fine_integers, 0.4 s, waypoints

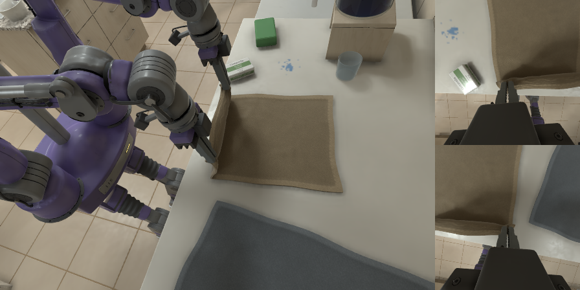R 435 -35 93, 17 2 -98, 11 -99 0, 3. L 410 184 94, 12 1 -99, 12 -99 0, 3. Camera 623 -281 594, -30 46 -84, 94 28 -18
43498,-3479,9295,-31115,-1788,-2704,290,40990,18361,9352,-31242,-1813,-1936,341

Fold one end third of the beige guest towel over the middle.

49053,-2853,8360,-31390,-1744,1231,0,46529,19058,8377,-31340,-1806,2272,0
